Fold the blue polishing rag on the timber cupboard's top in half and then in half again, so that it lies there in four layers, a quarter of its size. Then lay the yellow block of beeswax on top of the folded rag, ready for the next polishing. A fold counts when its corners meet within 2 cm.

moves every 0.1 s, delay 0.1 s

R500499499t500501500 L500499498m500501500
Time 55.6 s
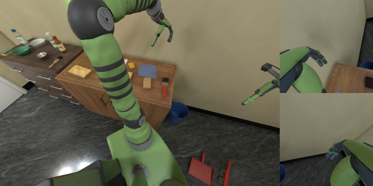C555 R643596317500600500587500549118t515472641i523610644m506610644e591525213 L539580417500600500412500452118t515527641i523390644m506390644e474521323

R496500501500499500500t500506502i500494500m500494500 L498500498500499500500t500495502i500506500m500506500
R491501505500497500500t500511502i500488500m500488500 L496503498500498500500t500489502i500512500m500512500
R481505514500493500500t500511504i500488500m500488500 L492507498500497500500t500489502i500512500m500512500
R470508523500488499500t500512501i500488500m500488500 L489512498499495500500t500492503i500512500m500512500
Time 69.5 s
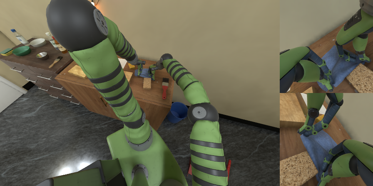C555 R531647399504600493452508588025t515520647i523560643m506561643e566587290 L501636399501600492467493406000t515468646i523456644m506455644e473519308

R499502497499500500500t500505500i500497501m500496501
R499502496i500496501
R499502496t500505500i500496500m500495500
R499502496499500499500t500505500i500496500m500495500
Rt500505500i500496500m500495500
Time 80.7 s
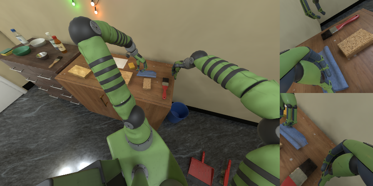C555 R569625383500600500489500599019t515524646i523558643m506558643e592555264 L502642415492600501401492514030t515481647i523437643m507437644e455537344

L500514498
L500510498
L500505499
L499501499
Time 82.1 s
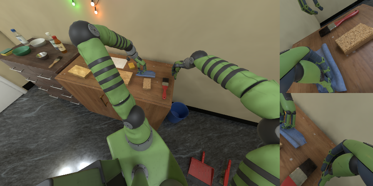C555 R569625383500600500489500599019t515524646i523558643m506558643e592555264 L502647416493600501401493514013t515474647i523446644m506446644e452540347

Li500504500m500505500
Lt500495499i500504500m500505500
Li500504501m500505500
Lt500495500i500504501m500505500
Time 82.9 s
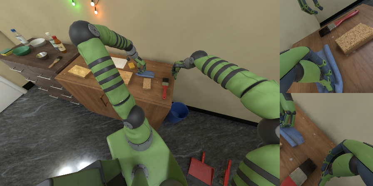C555 R569625383500600500489500599019t515524646i523558643m506558643e592555264 L502647416493600501401492514001t515471646i524456644m506453643e452540347

Lt501487500i498505497m500505499
L500495498t501488499e505496498
L503486498
L506479498
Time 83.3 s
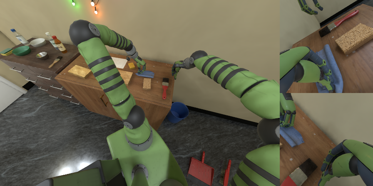C555 R569625383500600500489500599019t515524646i523558643m506558643e592555264 L502646415492600501401492514000t514469646i523456644m506455644e453540346

L506476498
L505481498
L502489498
L500496499500499500500
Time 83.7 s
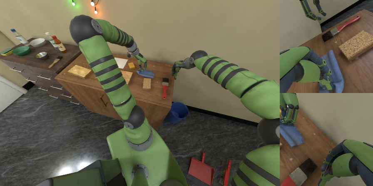C555 R569625383500600500489500599019t515524646i523558643m506558643e592555264 L504639415492600501401492514000t514468646i523455644m506455644e457536344

hold
hold
L500498498
hold
hold
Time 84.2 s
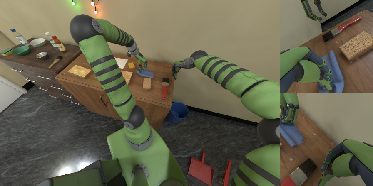C555 R569625383500600500489500599019t515524646i523558643m506558643e592555264 L504638415492600501401492513000t514468646i523455644m506455644e457535343

L509496498501506502500
L519494496501511504500
L529492493502511506500
L533493491502506507500
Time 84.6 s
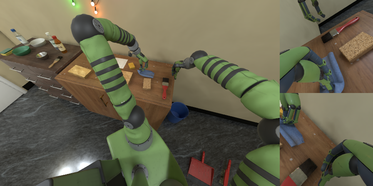C555 R569625383500600500489500599019t515524646i523558643m506558643e592555264 L507638415490599502402490520000t514468646i523455644m506455644e459535344

L535497489502502507500t501489499
L535502489501501505500
L531508490500500501500e506504510
L525511492499500497500
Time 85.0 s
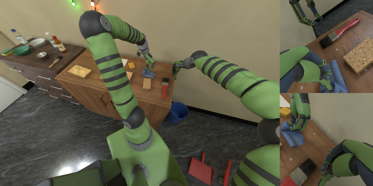C555 R569625383500600500489500599019t515524646i523558643m506558643e591555264 L519637412482598505405481525000t514468646i523455644m506455644e465533346

L519512494499500495500
L515511494499500494500
L509507496
L504503497
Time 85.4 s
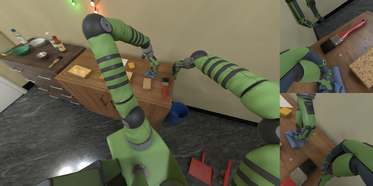C555 R569625383500600500489500599019t515524646i523558643m506558643e591555264 L528641410486599503404486525000t514468646i523455644m506455644e464537350

L500500499500500499500
L499499499
hold
hold
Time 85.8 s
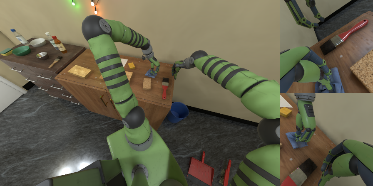C555 R569625383500600500489500599019t515524646i523558643m506558643e591555264 L529642409488599503404488525000t514468646i523455644m506455644e463538351

hold
L506499498500505500500
L513499497500511500500
L517499496500514500500
L516499496500513500500
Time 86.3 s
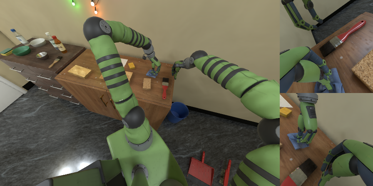C555 R569625383500600500489500599019t515524646i523558643m506558643e591555264 L532642409489599504406488533000t514468646i523455644m506455644e462539353

L511498497501508500500
hold
hold
L499499499
